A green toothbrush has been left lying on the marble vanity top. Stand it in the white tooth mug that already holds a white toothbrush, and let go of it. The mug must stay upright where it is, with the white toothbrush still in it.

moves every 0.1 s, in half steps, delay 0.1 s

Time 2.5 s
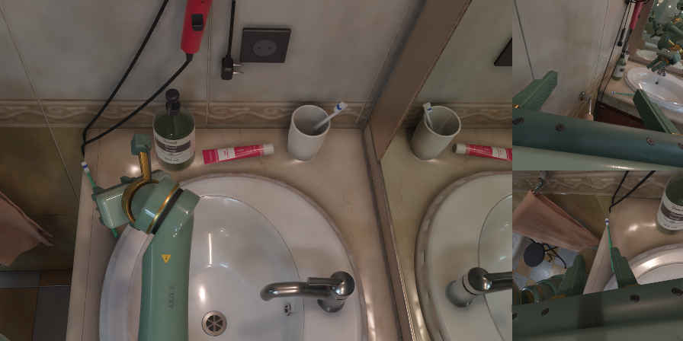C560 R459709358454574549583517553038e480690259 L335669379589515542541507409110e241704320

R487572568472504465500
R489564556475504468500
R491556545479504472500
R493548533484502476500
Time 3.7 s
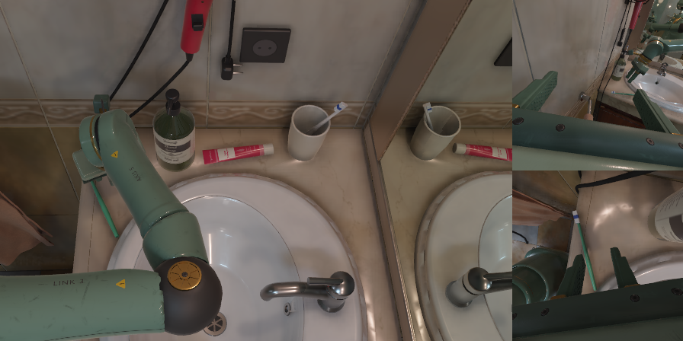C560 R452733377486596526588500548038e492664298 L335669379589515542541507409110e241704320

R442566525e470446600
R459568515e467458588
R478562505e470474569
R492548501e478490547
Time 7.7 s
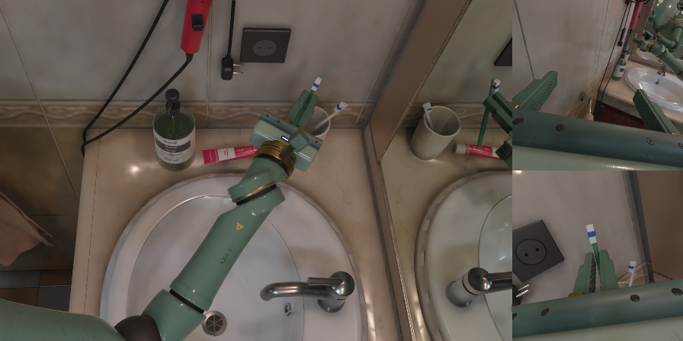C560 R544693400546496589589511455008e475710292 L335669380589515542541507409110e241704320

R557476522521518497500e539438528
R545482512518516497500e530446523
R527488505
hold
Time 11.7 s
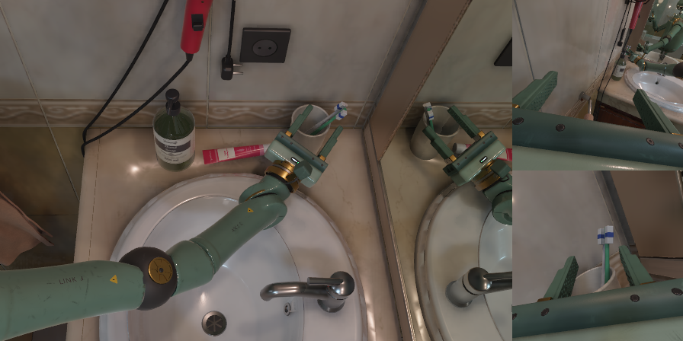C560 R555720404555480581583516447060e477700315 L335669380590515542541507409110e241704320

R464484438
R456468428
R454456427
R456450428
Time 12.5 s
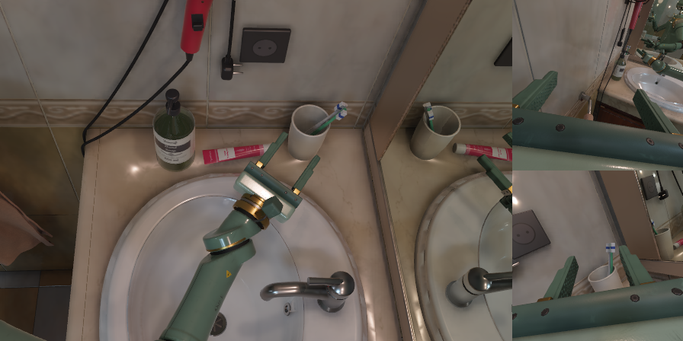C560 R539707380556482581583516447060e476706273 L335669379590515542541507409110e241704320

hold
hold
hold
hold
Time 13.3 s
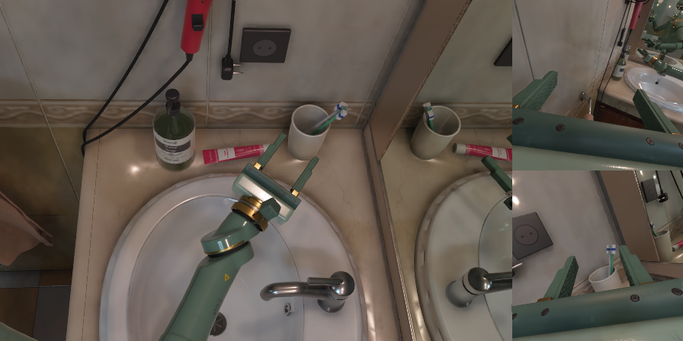C560 R538707380555481581583515447060e475706271 L335669379590515542541507409110e241704320

hold
hold
hold
hold
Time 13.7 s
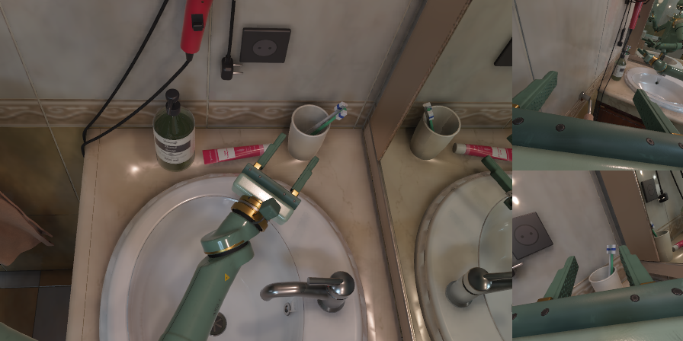C560 R538707380555481581583515447060e475706271 L335669379590515542541507409110e241704320

hold
hold
hold
hold
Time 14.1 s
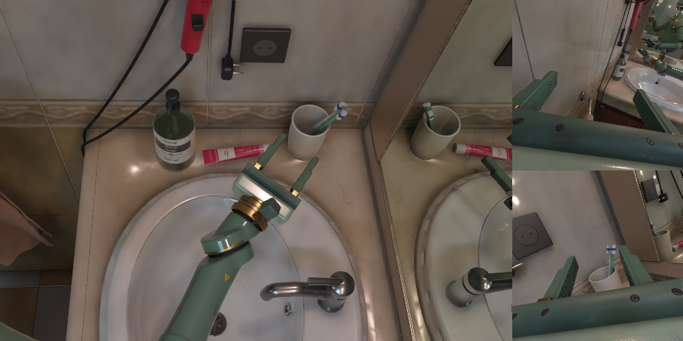C560 R538707380555481581583515447060e475706271 L335669379590515542541507409110e241704320

done
